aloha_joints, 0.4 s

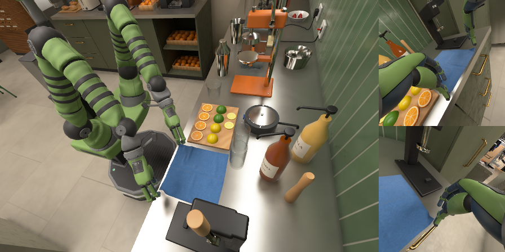R joints 108 -35 91 126 135 -20 -89, 542 -383 58, 13 -6 -99, 50 -86 12, 35, tips 14 16 146, 23 66 144, 6 66 144. L joints -53 32 -18 114 12 -1 -17, 539 -152 53, 12 -18 -98, -76 62 -21, 35, tips 15 -16 147, 23 -66 144, 6 -66 144. Torso joints 374. Camera 828 -546 707, -30 56 -77, 94 32 -14
[-0.926, 0.553, -0.311, 1.990, 0.218, -0.024, -0.290, 0.30, 0.015, -0.016, 0.147, 0.023, -0.066, 0.144, 0.006, -0.066, 0.144, 1.881, -0.609, 1.589, 2.200, 2.359, -0.344, -1.560, 0.29, 0.014, 0.016, 0.146, 0.023, 0.066, 0.144, 0.006, 0.066, 0.144, 0.374]

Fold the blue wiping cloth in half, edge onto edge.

[-1.009, 0.544, -0.378, 2.051, 0.257, -0.147, -0.269, 0.30, 0.015, -0.016, 0.147, 0.023, -0.066, 0.144, 0.006, -0.066, 0.143, 1.779, -0.563, 1.422, 2.295, 2.130, -0.039, -1.672, 0.29, 0.014, 0.016, 0.147, 0.023, 0.066, 0.144, 0.006, 0.066, 0.144, 0.374]
